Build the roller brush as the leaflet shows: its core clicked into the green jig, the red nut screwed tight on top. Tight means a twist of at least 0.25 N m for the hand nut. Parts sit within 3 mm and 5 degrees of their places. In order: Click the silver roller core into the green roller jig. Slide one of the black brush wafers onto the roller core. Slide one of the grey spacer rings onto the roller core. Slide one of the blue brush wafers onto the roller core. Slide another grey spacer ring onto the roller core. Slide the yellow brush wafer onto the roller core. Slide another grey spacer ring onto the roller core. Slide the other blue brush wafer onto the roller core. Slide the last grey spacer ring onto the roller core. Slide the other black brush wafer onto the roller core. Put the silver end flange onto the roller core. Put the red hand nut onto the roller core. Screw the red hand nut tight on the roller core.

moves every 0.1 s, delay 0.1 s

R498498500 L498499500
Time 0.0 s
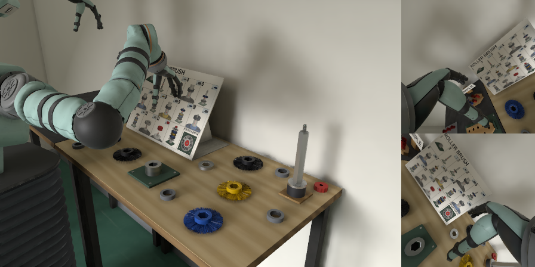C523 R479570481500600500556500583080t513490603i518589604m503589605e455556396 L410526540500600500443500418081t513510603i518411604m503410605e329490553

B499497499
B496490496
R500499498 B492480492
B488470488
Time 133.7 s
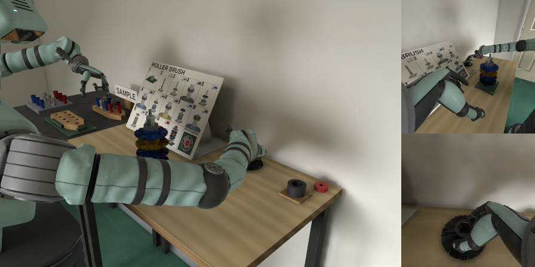C523 R544627496475577559592500539035t513507604i512572606m506537562e507587391 L417576515510577436401500484042t512498604i512424606m505463562e320560520

R499498498i500496500
Rt500504500i500496500
Rt500504500i500496500
Rt500504500i500495500
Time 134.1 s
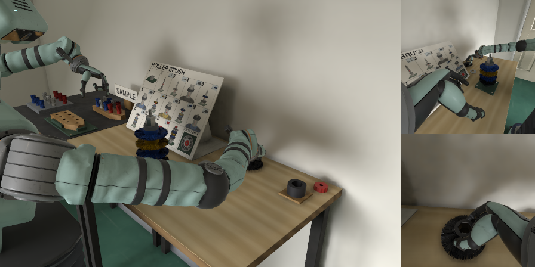C523 R544626496475577559592500539029t513511604i513568606m506537562e507587391 L417576515510577436401500484042t512498604i512424606m505463562e320560520

Rt500504500i500495500
Rt500502500i500497500
Rt501508499i501492499m500500499
R499498499t501514498i502486497m500500497
R499495499t501516497i502484496
R498491499t501518496i502483496m500500497
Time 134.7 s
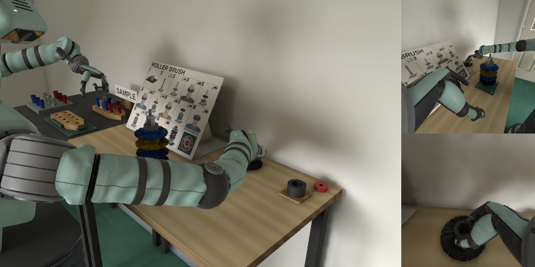C523 R544626496475577559592500539025t513513604i513564605m506537560e507587391 L417576515510577436401500484042t512498604i512424606m505463562e320560520

R496484498m500500497
R492478497501498500500t501518497
R485472495501496500500t501517497m500500497
R478468493500494500500
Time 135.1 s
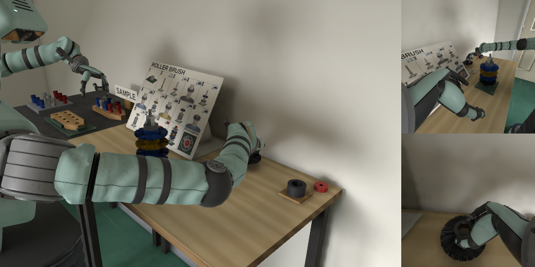C523 R541619495474576559591500541024t513513604i513564605m506537557e508584389 L417576515510577436401500484042t512498604i512424606m505463562e320560520

R471465491500492500500
R466464490500490501500t502518497m500500498
R463464490500489501500e506481487
R462464490500489500500
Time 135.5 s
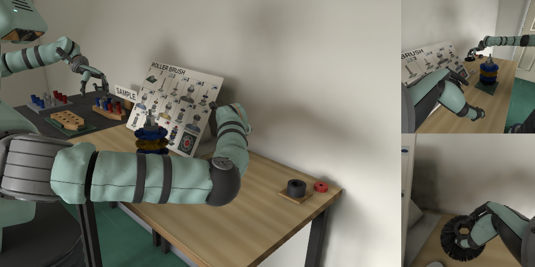C523 R528604492467576555586499552024t513514604i513564605m506537554e511579382 L417576515510576436401500484042t512498604i512424606m505463562e320560520

R462464489499489500500
R462463490500489501500
R463463490500489501500
R463464490500489501500
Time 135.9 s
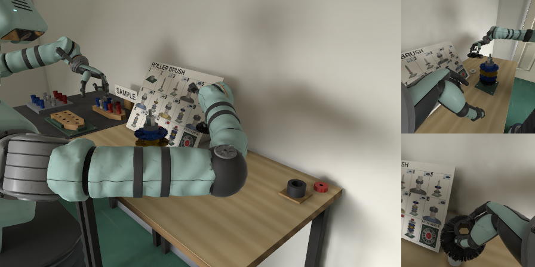C523 R511589488459577550576499564024t513514604i513564605m506537554e513570377 L417576515510576436401500484042t512498604i512424606m505463562e320560520

R462464490500489501500
R462466490499490501500
R463471490499491500500
R464477491500493500500
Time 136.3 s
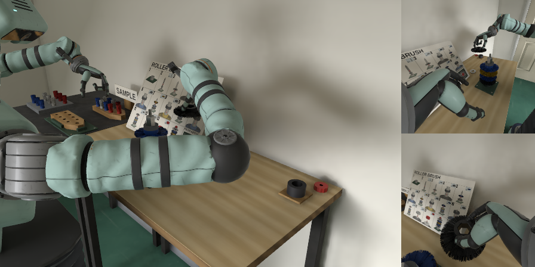C523 R495574483452577543566500575024t513514604i513564605m506537554e513562376 L417576515510577436401500484042t512498604i512424606m505463562e320560520

R466485491500495501500
R467492491
R468497491t502515498i501486498m500501499
R469499491t502513498i501488498
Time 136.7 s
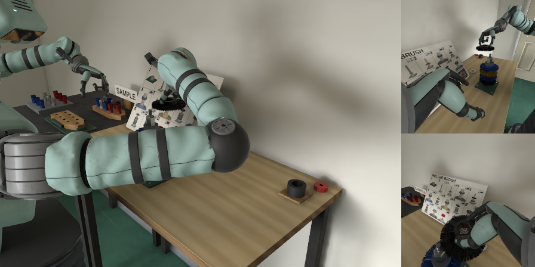C523 R480570479450577540562500579024t513514604i513564605m506537554e513557376 L417576515510577436401500484042t512498604i512424606m505463562e320560520

R472500491t501508499i500493499
R476500493i500492499
R484499495
R490499496
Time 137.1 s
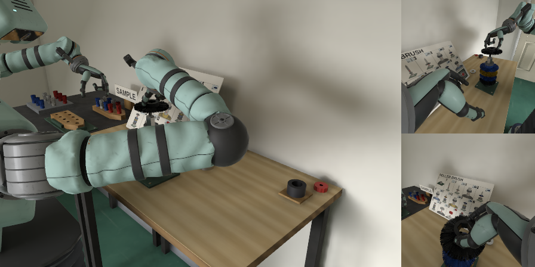C523 R468570477450577540562500579025t514513605i512565605m506538553e513556378 L417576515510577436401500484042t512498604i512424606m505463562e320560520

R495499497500499500500m500500501
R498499498
hold
hold
hold
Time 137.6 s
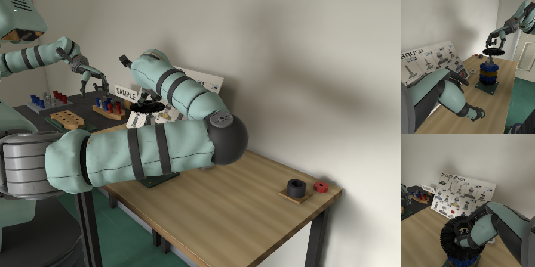C523 R466570476449577539561500579025t514513605i512565605m506538554e513555378 L417576515510577436401500484042t512498604i512424606m505463562e320560520

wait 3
R500499498
hold
Rt499508499
hold
hold
R500499500
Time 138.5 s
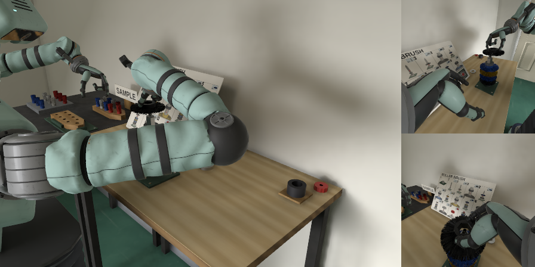C523 R466571476449577539561500579025t513513605i512565605m506538554e513555378 L417576515510577436401500484042t512498604i512424606m505463562e320560520

R501500501
R501501501500499500500
R501502502
R502502502500499500500
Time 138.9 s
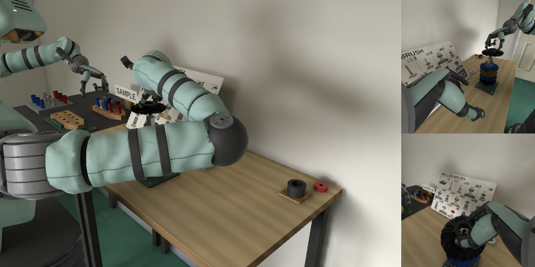C523 R467571477449577539560500580025t512513605i512565605m506538554e513556379 L417576515510577436401500484042t512498604i512424606m505463562e320560520

R502502502501498500500
R501502501
R500502500
R500503499
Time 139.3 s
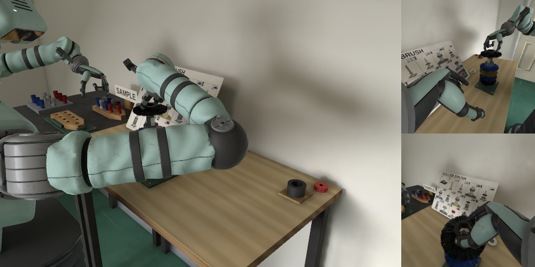C523 R468573478448576538559500581025t512513605i512565605m506538554e513558379 L417576515510577436401500484042t512498604i512424606m505463562e320560520

R500504499
R500503499
R500503499
R499504498
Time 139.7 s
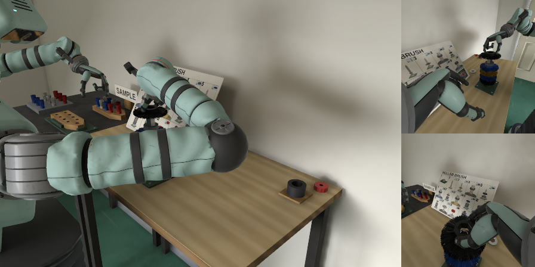C523 R468575478448576538559500581025t512513605i512565605m506538554e513559379 L417576515510577436401500484042t512498604i512424606m505463562e320560520

R499504498
R500503499
R500503499
R500503498
